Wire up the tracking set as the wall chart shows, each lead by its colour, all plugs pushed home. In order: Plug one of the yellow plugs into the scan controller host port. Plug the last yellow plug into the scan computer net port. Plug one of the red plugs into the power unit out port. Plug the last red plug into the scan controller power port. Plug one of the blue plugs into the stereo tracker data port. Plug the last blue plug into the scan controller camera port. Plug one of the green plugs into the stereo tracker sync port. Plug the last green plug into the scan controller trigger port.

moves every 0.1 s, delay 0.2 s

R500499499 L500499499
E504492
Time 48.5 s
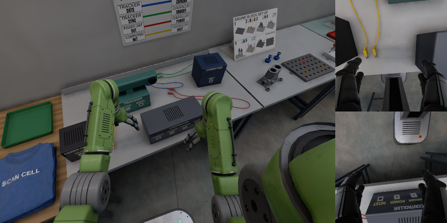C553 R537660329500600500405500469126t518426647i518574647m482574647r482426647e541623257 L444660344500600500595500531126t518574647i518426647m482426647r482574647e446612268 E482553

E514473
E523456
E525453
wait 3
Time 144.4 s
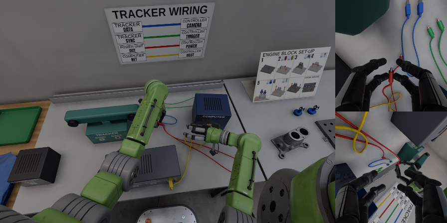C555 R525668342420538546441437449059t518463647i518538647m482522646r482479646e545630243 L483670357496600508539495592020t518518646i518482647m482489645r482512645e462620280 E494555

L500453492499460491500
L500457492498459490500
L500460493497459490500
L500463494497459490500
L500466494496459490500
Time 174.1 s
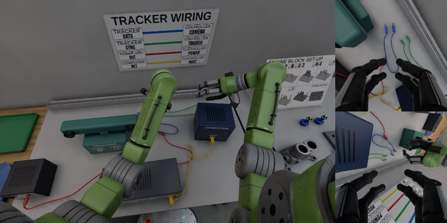C555 R537630365427564523432434469059t518463647i518538647m482521647r482478646e558605279 L488658355489598518552490585020t518518646i518482647m482482647r482518647e465622277 E494555

L500555499492500498500
L500547499495500499500
L500537499
L500521499
hold
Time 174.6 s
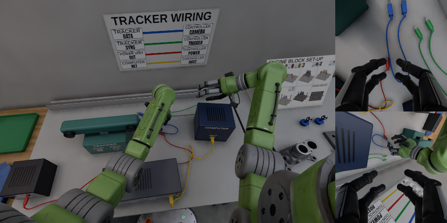C555 R537630365427564523432434469059t518463647i518538647m482521647r482478646e558605279 L489684355491599505552500585020t518518646i518482647m482482647r482518647e465624280 E494555

hold
hold
hold
L500500499
hold
hold
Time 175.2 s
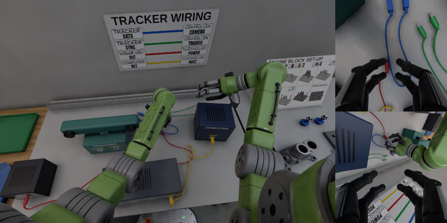C555 R537630365427564523432434469059t518463647i518538647m482521647r482478646e558605279 L489686355491599506552500585020t518518646i518482647m482482647r482518647e465625280 E494555

hold
L492507498500498500500
L486516496500496500500
L485521496500496500500
L490518497
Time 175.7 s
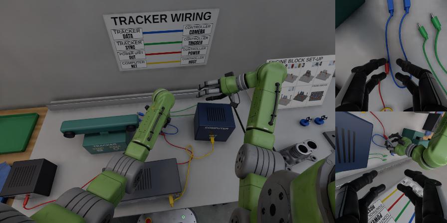C555 R537630365427564523432434469059t518463647i518538647m482521647r482478646e558605279 L486689355491599505550500587020t518518646i518482647m482482647r482518647e464626279 E494555

L495514498500499500500
L498510498
L500505499
Lr500501500
Lm500501500
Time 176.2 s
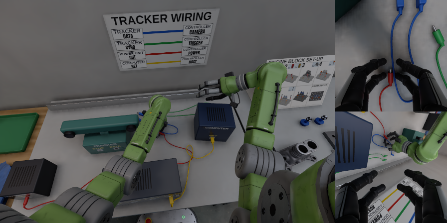C555 R537630365427564523432434469059t518463647i518538647m482521647r482478646e558605279 L484696354491599505548500588020t518518646i518482647m482482646r482517646e463627279 E494555

Lm500501501r500503501
Lm500509501r500492501
Lm500517493r500483493
Lm500515493
Lm500509495r500490495
Lm500507497r500493497
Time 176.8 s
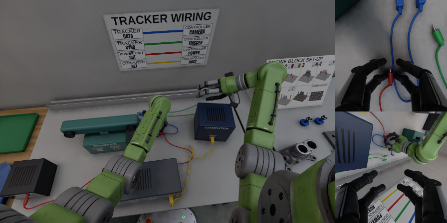C555 R537630365427564523432434469059t518463647i518538647m482521647r482478646e558605279 L484696355491599505548500588020t518518646i518482647m482488645r482513645e463627279 E494555

Lr500494498
Lr500495498
Lm500507498r500496499
Lr500497499
Lm500506498r500498499
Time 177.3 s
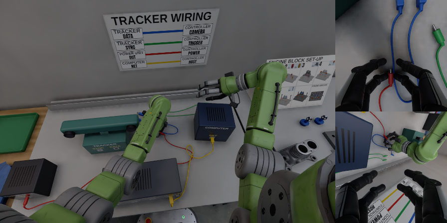C555 R537630365427564523432434469059t518463647i518538647m482521647r482478646e558605279 L484696355491599505548500588020t518518646i518482647m482488645r482514645e463627279 E494555

hold
Lm500506498r500499500
hold
Lr499500500
L499499499m500506499
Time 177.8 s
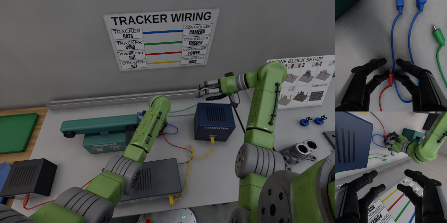C555 R537630365427564523432434469059t518463647i518538647m482521647r482478646e558605279 L484696354491599505548500588020t518518646i518482647m482488645r482514645e463627279 E494555

L499497499m500505499r500501500
L501493499500498499500
L506487498501493498500m500505499r499498500
L512485498502485497500r499498500
L518487497504474494500r499497500
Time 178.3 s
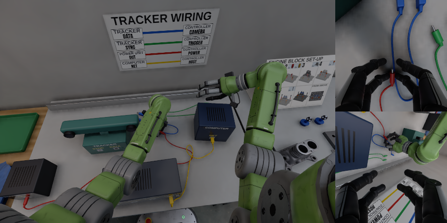C555 R537630365427564523432434469059t518463647i518538647m482521647r482478646e558605279 L485694354492600505545499589020t518518646i518482647m482491645r482517646e463627278 E494555

L522490498504465492500m500504499r499497499
L521493498504461490500r499497499
L519493500503460490500m501505499r499497499
L516493502502460489500
L512493503501460488500
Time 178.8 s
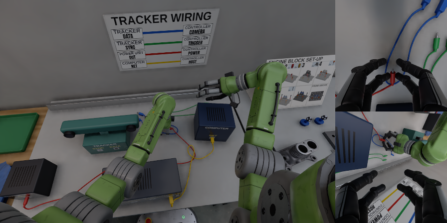C555 R537630365427564523432434469059t518463647i518538647m482521647r482478646e558605279 L495689354501600510487490599020t518518646i518482647m482492645r482517646e465626276 E494555

L508492505500460488500
L506491506499460488500
L504490507498460487500
L502491507497461487500e496501502
L500490508497461487500e495501502
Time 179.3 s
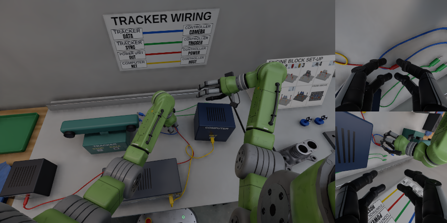C555 R537630365427564523432434469059t518463647i518538647m482521647r482478646e558605279 L501685357513598514425501566020t518518646i518482647m482496644r482515646e464625276 E494555

L498490509496461487500e495500502
L497490508494461486500e494498502
L497491508493462485500e494499502
L495491508493462485500
L495492508492462485500
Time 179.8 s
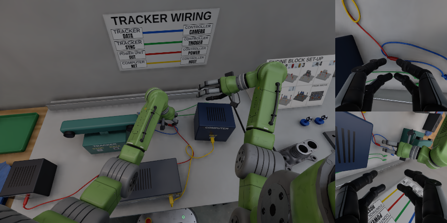C555 R537630365427564523432434469059t518463647i518538647m482521647r482478646e558605279 L501680362525595519403525502020t518518646i518482647m482497644r482515646e461625277 E494555

L494492507491463484500
L494492507490463484500
L493492507489464484500
L493494507488464484500
L493493507487464483500
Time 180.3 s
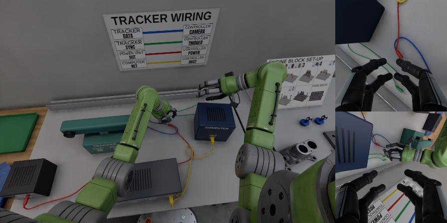C555 R537630365427564523432434469059t518463647i518538647m482521647r482478646e558605279 L499676367536590524433543439020t518518646i518482647m482497644r482515646e458625277 E494555

L493493507487465482500
L493493507486466482500
L493493506485466482500
L493493507484466482500
R496502499 L493493507483467482500
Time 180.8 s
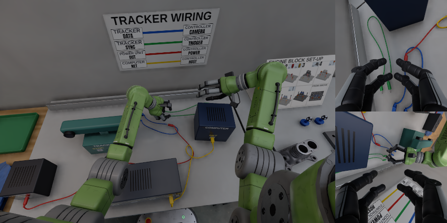C555 R537630365427564523432434469059t518463647i518538647m482521647r482478646e558605279 L496673371547584528496534406020t518518646i518482647m482497644r482515646e454623277 E494555

R486511499 L493493507482468481500
R474521499499499500500 L493493507482468481500
R464530499499499499500 L492493507481469480500
R459534499499499499500 L492492508480470480500
R457537498499499499500 L492493508479470480500
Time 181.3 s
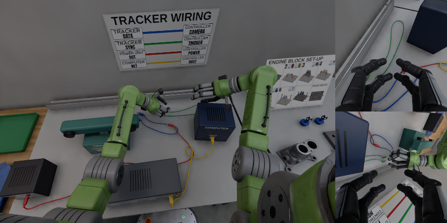C555 R528638366427564522432433469059t518463647i518538647m482521647r482478646e554609278 L493669375556576532555495416020t518518646i518482647m482497644r482515646e451622278 E494555

R457536499499498499500 L493492508479471480500
R458536499499498499500e492507501 L492492508478472479500e494498506
R460533499499499499500 L492492508479474480500
R466529499 L493493507481478483500
R474521499500500500500e492512502 L495493506486484487500e497495505
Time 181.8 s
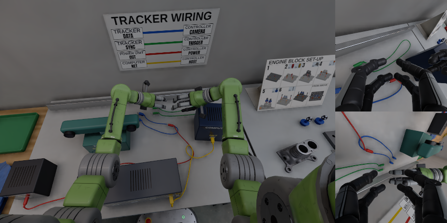C555 R507657365427566517432434468059t518463647i518538647m482521647r482478646e548615277 L489665380565567535576446463020t518518646i518482647m482497644r482515646e448620280 E494555

R487511499500500500500 L497495503493491493500
hold
L501499499500500500500
hold
R500499499
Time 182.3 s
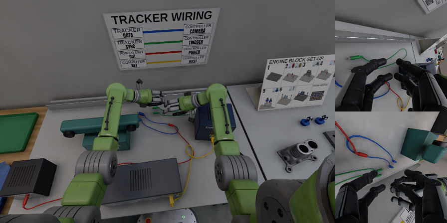C555 R501662365427567517432434469059t518463647i518538647m482521647r482478646e546617277 L488663382568564537572433482020t518518646i518482647m482497644r482515646e447618281 E494555

hold
hold
R500499499
R501499499
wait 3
R505505493500498494500
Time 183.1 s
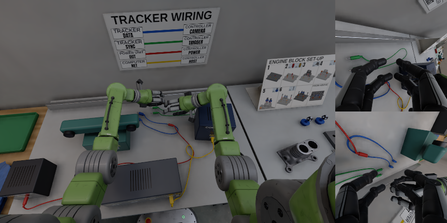C555 R501662366427566517432434469059t518463647i518538647m482521647r482478646e546617277 L488663382568564537572433482020t518518646i518482647m482497644r482515646e447618282 E494555

R510510486499496488500
R513512481499495482500
R513512480499494479500
R513512481498493478500
R512512483497492479500
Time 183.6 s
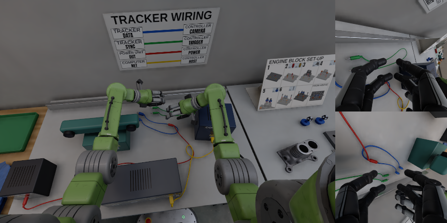C555 R506667359443581512421450464059t518463647i518538647m482521647r482478646e545617274 L488663382568564537572433482020t518518646i518482647m482497644r482515646e447618282 E494555

R511512484496492479500 L499499499
R511512484496492478500
R511512484496492478500 L500499499
R511513483495492479500
R511515483494491479500
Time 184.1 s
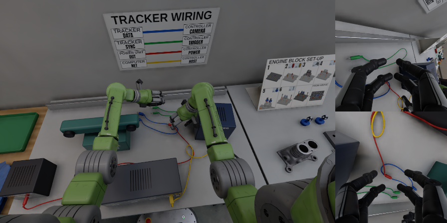C555 R513674351476597501413479455059t518463647i518538647m482521647r482478646e541616274 L488663382568564537572433482020t518518646i518482647m482497644r482515646e447618282 E494555

R511519484494492480500
R509524487496494485500
R507524490497496491500
R504517493
Rt500499500
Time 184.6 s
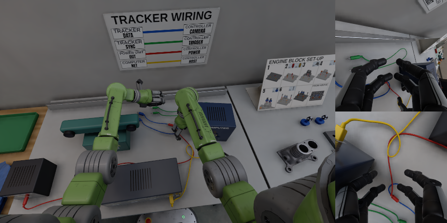C555 R519684344505600492416500445059t518463647i518538647m482521647r482478646e538617275 L488663382568564537572433482020t518518646i518482647m482497644r482515646e447618282 E494555

Rt500499499
Rt500498499
R502501499
R500509500500500501500
R499517501500499501500t500497500
R499520501
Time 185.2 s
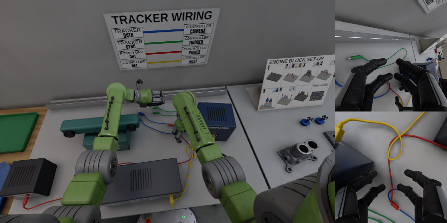C555 R519687344507599491417501445060t518462646i518538647m482521647r482478646e537618275 L488663382568564537572433482020t518518646i518482647m482497644r482515646e447618282 E494555

R499516502t500501501
R499512500501500501500
R500508499
Rt500501500
Rm500501501r500500501
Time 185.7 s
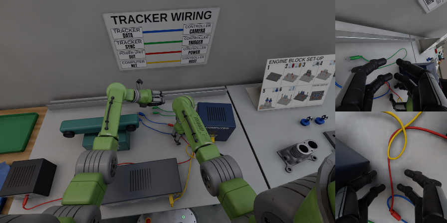C555 R518695345506599492417500444060t518462647i518538647m482521646r482479646e537620276 L488663382568564537572433482020t518518646i518482647m482497644r482515646e447618281 E494555

R500503498
Rm500503502r500501502
Rm500492502r500508502
Rm500486497r500514497
Rr500512496
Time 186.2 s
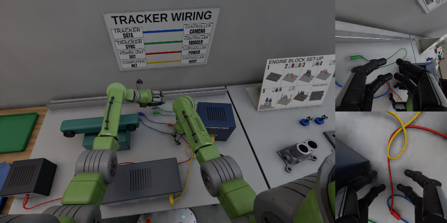C555 R518695345506600492417500444060t518462647i518538647m482520647r482480647e537620277 L488663382568564537572433482020t518518646i518482647m482497644r482515646e447618282 E494555

Rm500494498r500505498
Rm500505502r500495503
Rm500509504r500492504
Rm500510504r500490504
hold
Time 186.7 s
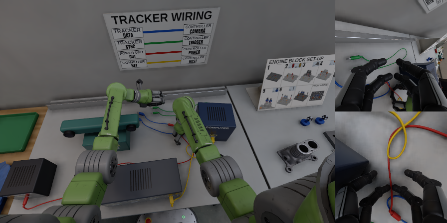C555 R518695345506600492417500444060t518462647i518538647m482510645r482490645e537620276 L488663382568564537572433482020t518518646i518482647m482497644r482515646e447618282 E494555

hold
hold
R501502498
R501501498
hold
R500501497
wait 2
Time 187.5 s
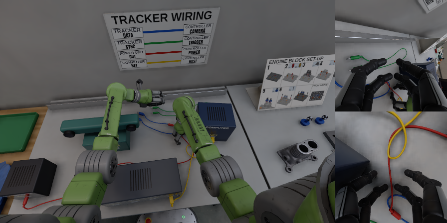C555 R519695345506600492417500444060t518462647i518538647m482515647r482484647e537620276 L488663382568564537572433482020t518518646i518482647m482497644r482515646e447618282 E494555

Rm500491499r500510499
Rm500482493r500518493
hold
Rm500489494r500511494
Rm500488494r500511494
Rm500487493
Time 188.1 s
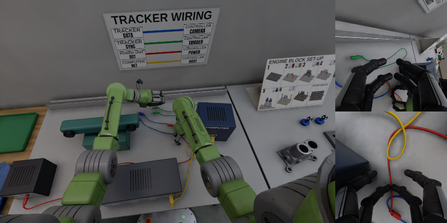C555 R519695344506599492417500444060t518462647i518538647m482507645r482493645e537620276 L488663382568564537572433482020t518518646i518482647m482497644r482515646e447618282 E494555

Rm500486493
hold
Rm500486493
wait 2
Rm500505503r500496503
hold
Rm500506502r500496502
Rm500507502r500495502
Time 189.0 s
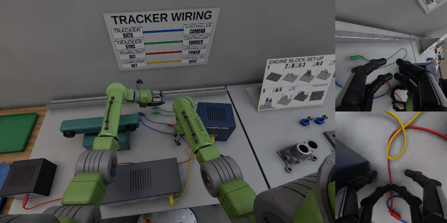C555 R518695344506599492417500444060t518462647i518538647m482508646r482491646e537620276 L488663382568564537572433482020t518518646i518482647m482497644r482515646e447618282 E494555

Rm500509502r500493502
Rm500509502r500492502
Rr500492502
Rm500504502
Rm500500502r500497501
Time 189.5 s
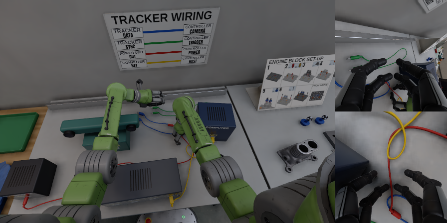C555 R518695345506600492417500444060t518462647i518538647m482515647r482486647e537620276 L488663382568564537572433482020t518518646i518482647m482497644r482515646e447618282 E494555

hold
Rm500495499r500505499
Rm500492497r500509498
R501503499m500490496r500505499
R501503499m500492496r500503499
R500503498m500500499r500499500
R500503498m500503501r500497501
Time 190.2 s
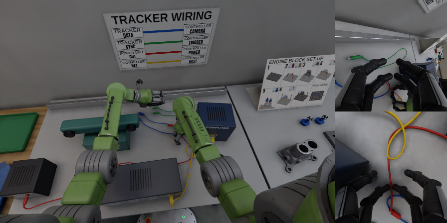C555 R519695345506600492417500444060t518462647i518538647m482508645r482491646e537620276 L488663382568564537572433482020t518518646i518482647m482497644r482515646e447618282 E494555

Rm500503502r500494503
Rm500503502r500493504
Rm500505503r500491505
Rm500491495r500506498
Rm500485492r500514492
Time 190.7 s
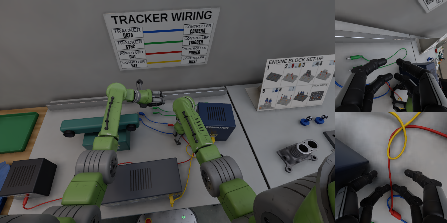C555 R518695345506600492417500444060t518462647i518538647m482509646r482491646e537620277 L488663382568564537572433482020t518518646i518482647m482497644r482515646e447618282 E494555

hold
hold
Rr500513494
hold
Rr500513494
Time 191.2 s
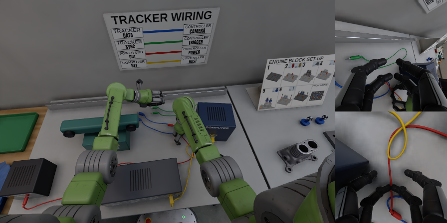C555 R519695345506600492417500444060t518462647i518538647m482506644r482492644e537620276 L488663382568564537572433482020t518518646i518482647m482497644r482515646e447618282 E494555

Rr500513493
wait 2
R500496498
R499491497m500487493
R496488494500503500500r500513493
R493488490500506500500
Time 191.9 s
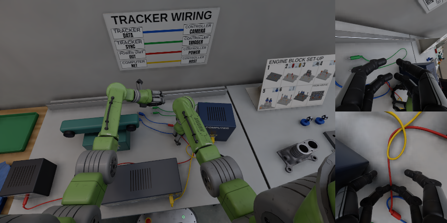C555 R518694344506599492417500444060t518462647i518538647m482506644r482492644e537620276 L488663382568564537572433482020t518518646i518482647m482497644r482515646e447618282 E494555

R490490486500508500500
R489492485499508500500
R493495490499506500500
R498498496
hold
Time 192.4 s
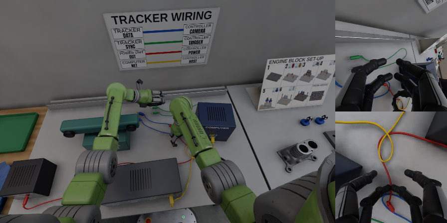C555 R514689339505599491411500454060t518462647i518538647m482506644r482492644e537619272 L488663382568564537572433482020t518518646i518482647m482497644r482515646e447618282 E494555

hold
hold
hold
hold
hold
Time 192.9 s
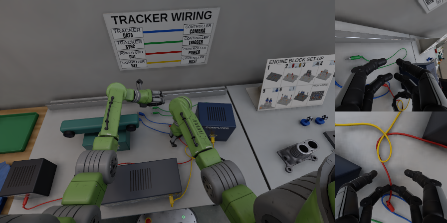C555 R514690339505599491411500454060t518462647i518538647m482506644r482492644e537618272 L488663382568564537572433482020t518518646i518482647m482497644r482515646e447618282 E494555

hold
R497491493500504500500e500492497 Le500493502
R492483488500509500500
R486481484501513500500
R482487482500515500500
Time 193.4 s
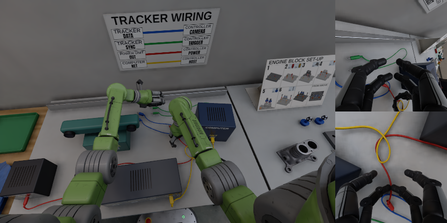C555 R513688336504599490409500460060t518462647i518538647m482506644r482492644e537618270 L488665382568564537572433482020t518518646i518482647m482497644r482515646e447618282 E494555

R479491482500516500500
R477497483499517500500
R476502486500517500500
R475506488500516500500
R475509489500515500500
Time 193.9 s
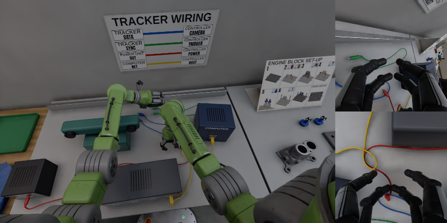C555 R502685329502600490401501487060t518462647i518538647m482506644r482492644e536616266 L488665382568564537572433482020t518518646i518482647m482497644r482515646e447618282 E494555

R475510491500514501500
R476512492500514501500
R476513493500513501500
R478513494500512501500
R480511495500510501500
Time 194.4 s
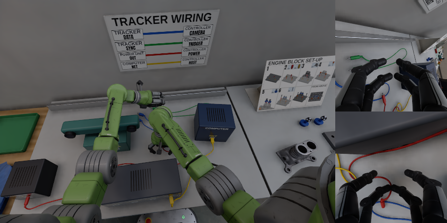C555 R489691324499599490401501513060t518462647i518538647m482506644r482492644e532616267 L488665382568564537572433482020t518518646i518482647m482497644r482515646e447618282 E494555

R487507496500506500500
hold
hold
hold
hold
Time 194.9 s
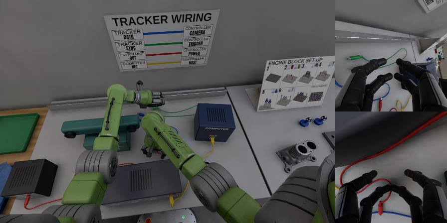C555 R483694323499599490402501522060t518462647i518538647m482506644r482492644e529616268 L488665382568564537572433482020t518518646i518482647m482497644r482515646e447618282 E494555

hold
R493499494500498501500
R486499489500496500500
R483500485500495500500
R484500486500496500500
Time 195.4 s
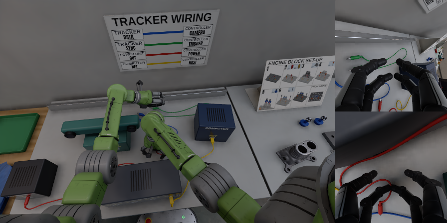C555 R480694321498599490402500519060t518462647i518538647m482506644r482492644e528616268 L488665382568564537572433482020t518518646i518482647m482497644r482515646e447618282 E494555

R490500491
R496499496
hold
hold
hold
